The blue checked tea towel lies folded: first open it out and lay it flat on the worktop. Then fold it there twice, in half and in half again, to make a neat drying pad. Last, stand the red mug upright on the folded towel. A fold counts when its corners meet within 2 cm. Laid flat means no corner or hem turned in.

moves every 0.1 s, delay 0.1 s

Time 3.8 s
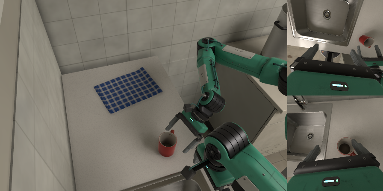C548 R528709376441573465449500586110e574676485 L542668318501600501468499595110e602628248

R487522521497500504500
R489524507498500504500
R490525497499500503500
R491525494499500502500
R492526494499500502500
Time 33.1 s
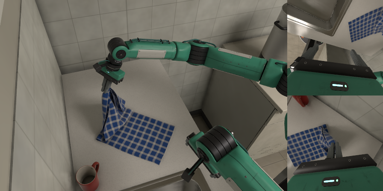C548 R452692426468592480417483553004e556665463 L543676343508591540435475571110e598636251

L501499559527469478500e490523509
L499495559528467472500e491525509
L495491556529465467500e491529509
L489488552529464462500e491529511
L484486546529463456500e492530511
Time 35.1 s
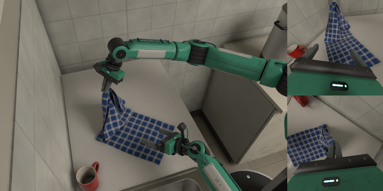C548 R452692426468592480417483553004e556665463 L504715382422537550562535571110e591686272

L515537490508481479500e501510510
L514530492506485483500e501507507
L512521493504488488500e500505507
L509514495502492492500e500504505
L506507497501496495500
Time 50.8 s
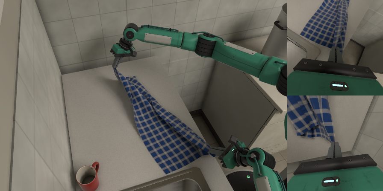C548 R456711490457589483432456441003e571669484 L569724373448567554572500569003e599686250

L518525508500504500500
L514518505500503500522
L509510503
hold
hold
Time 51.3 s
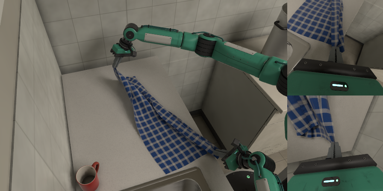C548 R456711490457589483432456441003e571669484 L576735376451567556576500566007e601695253

hold
hold
L502499499500500500520
L503497497
L505493494500500500503
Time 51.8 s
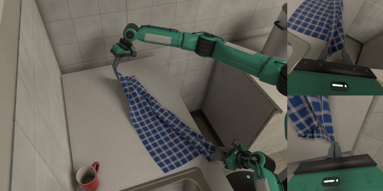C548 R455711490457589483432456441003e571669484 L576735376451567556576500566045e601695253

L509487490
L511482486500500500503
L504476480501501500500
L492475477501502500500e504469476
L474484482500503501500
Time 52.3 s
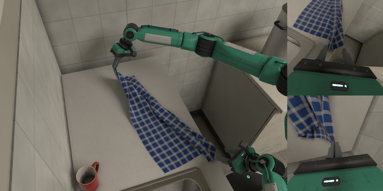C548 R456711490457589483432456441003e571669484 L578725368452567557576500564050e603686244

L460495490500504501500
L452502495501505500500
L450503495501505500500
L452503494501504501500e493478503
L452502494501504501500
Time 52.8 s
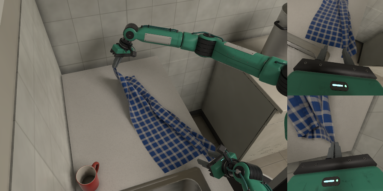C548 R455711490457589483432456441003e571669483 L556724365456566561581500559050e603678242

L453504495501504501500
L453507495500504500500
L456516497500503500500
L461523499500502501500
L473526501e490509521
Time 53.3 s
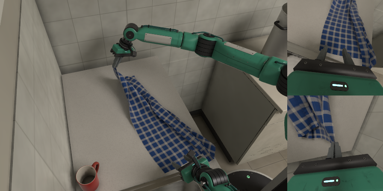C548 R455711490457589483432456441003e571669484 L529731363460565565585500553050e596668250

L483522501e492510518
L493513501
hold
hold
hold
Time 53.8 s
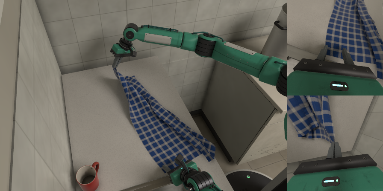C548 R456711490457589483432456441003e571669484 L524738363459565565585500553050e594671254

L501500500
L500501500
L499502501
L498503501
L499503501
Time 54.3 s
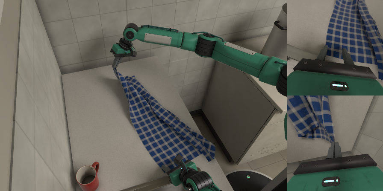C548 R455711490457589483432456441003e571669484 L523739363459565565585500553050e594672255

L500504500
L501504500
L502504500
L502503500
L502503499
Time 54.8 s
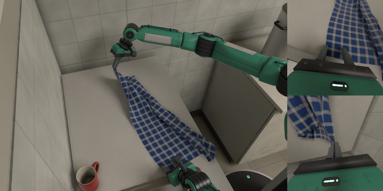C548 R455711490457589483432456441003e571669484 L523741364459565565585500553050e594673256

L502499499
L502499499500500500500
hold
hold
hold
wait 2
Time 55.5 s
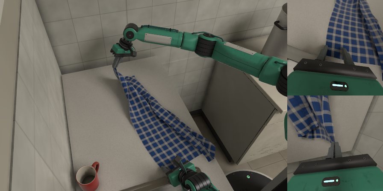C548 R456711490457589483432456441003e571669484 L523741364459564565585500553050e594674255

L502501500500500500490
L503501501
L506501502500500500490
L507501502500500500490
L507501503500500500490
L507501503500500500490
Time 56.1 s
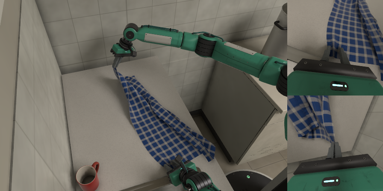C548 R456711490457589483432456441003e571669484 L524741364459564565585500553029e594674255

L508501503500500500490
L508501503499500500490
L508501503499500500491
L507501503500500500495
L507501503500500500495
